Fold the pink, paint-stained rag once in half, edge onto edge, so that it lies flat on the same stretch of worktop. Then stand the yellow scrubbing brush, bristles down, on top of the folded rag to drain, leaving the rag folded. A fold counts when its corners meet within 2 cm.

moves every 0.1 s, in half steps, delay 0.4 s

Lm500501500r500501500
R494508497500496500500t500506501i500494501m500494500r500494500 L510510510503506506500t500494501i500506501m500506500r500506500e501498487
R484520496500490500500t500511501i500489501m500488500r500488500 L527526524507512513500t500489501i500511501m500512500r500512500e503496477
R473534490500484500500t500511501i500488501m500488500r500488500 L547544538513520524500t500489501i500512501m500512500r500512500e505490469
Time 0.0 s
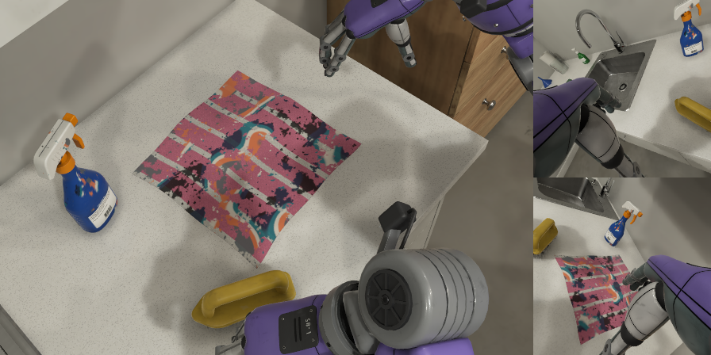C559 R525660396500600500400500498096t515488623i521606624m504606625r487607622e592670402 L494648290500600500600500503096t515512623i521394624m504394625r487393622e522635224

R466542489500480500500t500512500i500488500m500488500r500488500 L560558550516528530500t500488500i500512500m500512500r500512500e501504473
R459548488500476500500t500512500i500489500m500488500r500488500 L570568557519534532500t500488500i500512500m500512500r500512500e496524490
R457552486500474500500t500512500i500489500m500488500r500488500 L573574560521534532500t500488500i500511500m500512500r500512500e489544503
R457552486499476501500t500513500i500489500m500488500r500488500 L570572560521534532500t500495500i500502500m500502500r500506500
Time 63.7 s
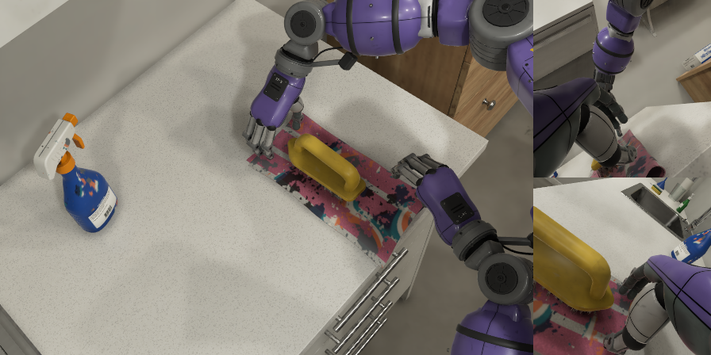C559 R489712402500600500432500427062t515508624i521585625m504585625r487586622e571650400 L544702369465569563533572440035t515478624i521428625m504428625r488428622e552713255

L514498429
L512498445
L507500467
hold
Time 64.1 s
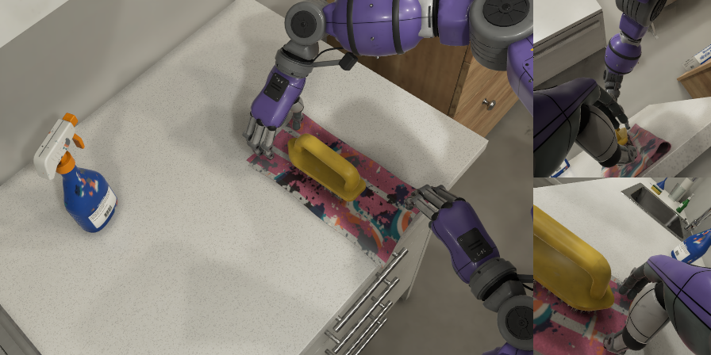C559 R489712402500600500432500427062t515508624i521585625m504585625r487586622e571650400 L547701354465569563533572440035t515478624i521428625m504428625r488428622e552717242

hold
hold
hold
hold
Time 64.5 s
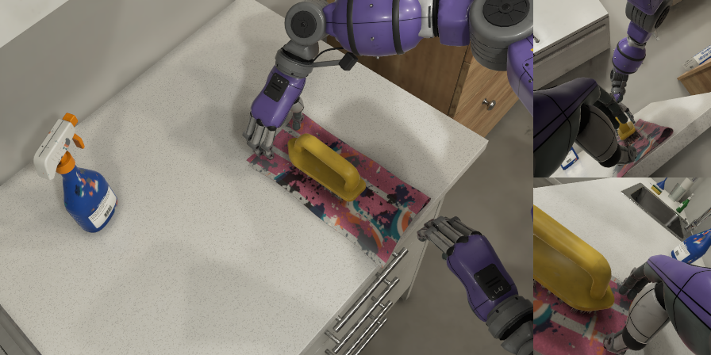C559 R489712402500600500432500427062t515508624i521585625m504585625r487586622e571650400 L550701342465569563533572440035t515478624i521428625m504428625r488428622e552718232

R500502500
R500504500
R500506500
R500506500
R500506500
R500506500
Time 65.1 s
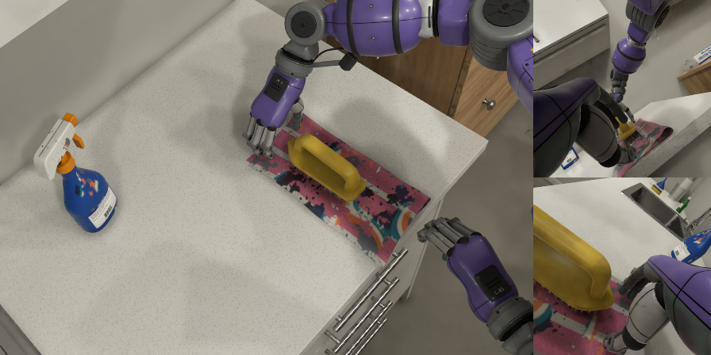C559 R489713402500600500432500427062t515508624i521585625m504585625r487586622e571650400 L550701342465569563534572440035t515478624i521428625m504428625r488428622e552718232

R500506500
R500504500
R500502500
hold
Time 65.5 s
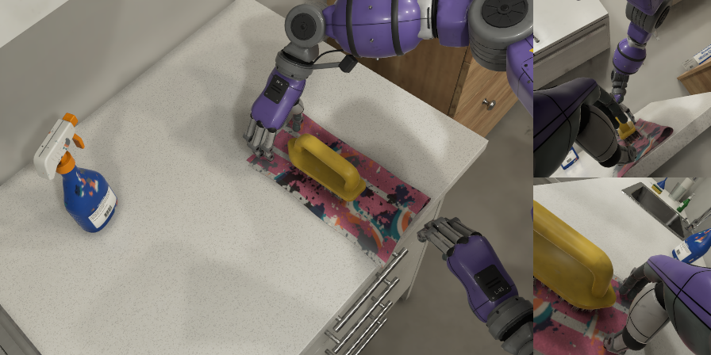C559 R489714402500600500432500427062t515508624i521585625m504585625r487586622e571650400 L550701342465569563534572440035t515478624i521428625m504428625r488428622e552718232

hold
R500502500
R500504500
R500504500
R500504500
R500506500
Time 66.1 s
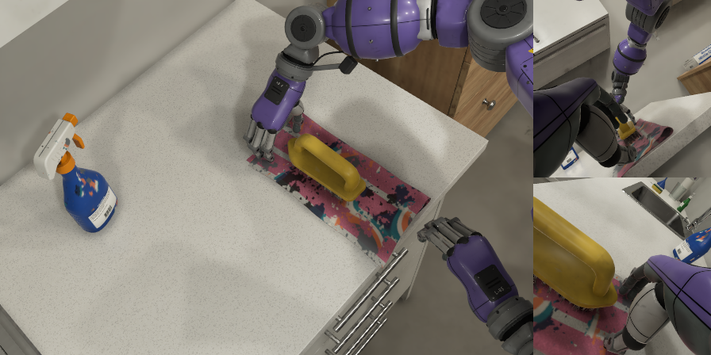C559 R489715402500600500432500427062t515508624i521585625m504585625r487586622e570650400 L550701342465569563534572440035t515478624i521428625m504428625r488428622e552718232

hold
hold
R500504503m500501501
R499504504t501500500
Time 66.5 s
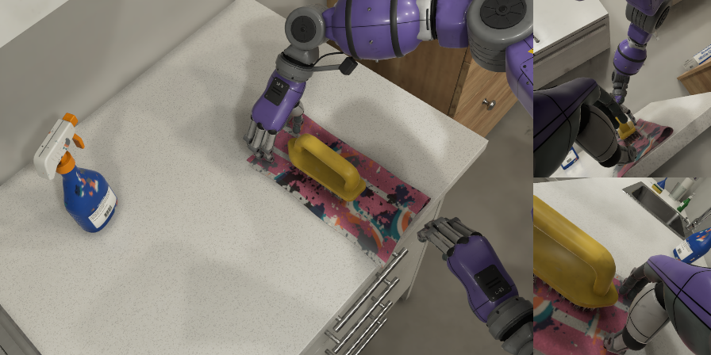C559 R489715402500600500432500427062t515508624i521585625m504585625r487586622e570650400 L550701342465569563534572440035t515478624i521428625m504428625r488428622e552718232

R494504506
R492506509
R489506511
R489506514t499500500
R489506514m499501501
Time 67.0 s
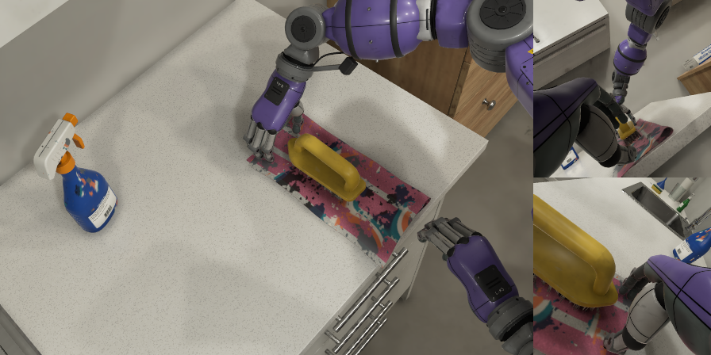C559 R489715402500600500432500427062t515508624i521585625m504585625r487586622e570650400 L550701342465569563534572440035t515478624i521428625m504428625r488428622e552718232

R489506514
R492506511
R492506509t499500501
R496506507
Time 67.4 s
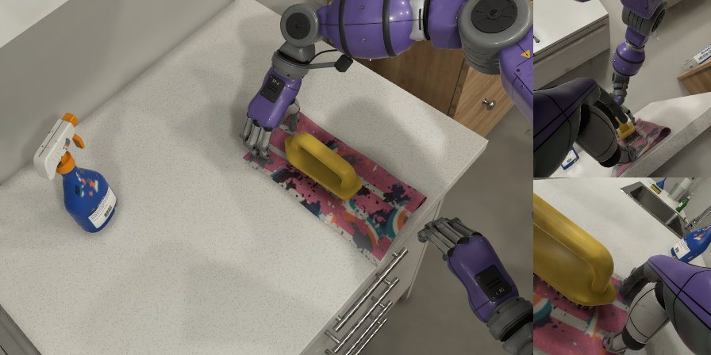C559 R487715404500600499432499427062t516508624i521585625m504585625r487586622e567650398 L550701342465569563534572440035t515478624i521428625m504428625r488428622e552718232

hold
hold
Rt500502500i500498500m500499500r500496500
Rt500508499i500495500m500497500r500494500
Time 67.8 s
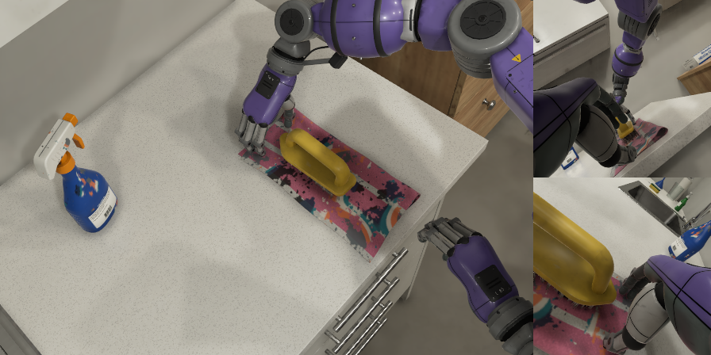C559 R485715406500600499432499427062t515508624i521585625m504585625r487586622e563651397 L550701342465569563534572440035t515478624i521428625m504428625r488428622e552718232

R499496501t501515498i500491499m500495499r500495500
R499484501t501515498i500491499m500494499r500496500
R499466504t500509499i500493500m500493500r500494500
R500444506t499488501i500508501m500504501r500506500
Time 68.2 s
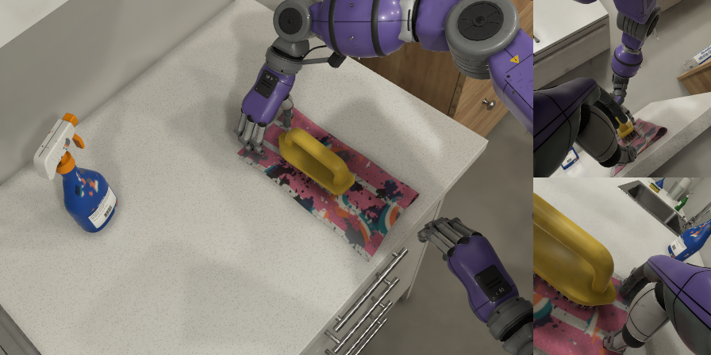C559 R485715406500600500432499427061t515509625i521585625m504585625r488584622e563651397 L550701342465569563534572440035t515478624i521428625m504428625r488428622e552718232

R501424510t499485501m500506501
R501444507i500509500
R501478504
hold
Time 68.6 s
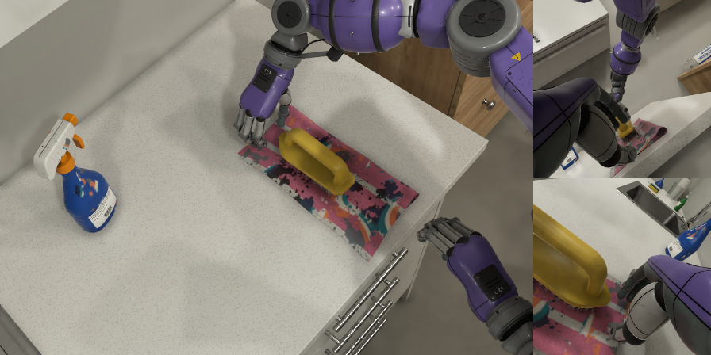C559 R484710407500600500432500427038t516523623i521575625m504578625r488577622e563649397 L550701342465569563534572440035t515478624i521428625m504428625r488428622e552718232

R500500500
R503486503
R510468510
R520450520
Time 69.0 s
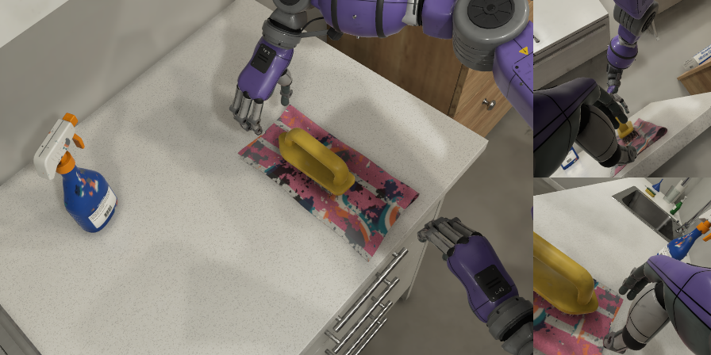C559 R485701408500600500432500427061t515509624i521585625m504585625r488586622e564646397 L550701342465569563534572440035t515478624i521428625m504428625r488428622e552718232

R531438525
R544444535
R555458543
R561470546
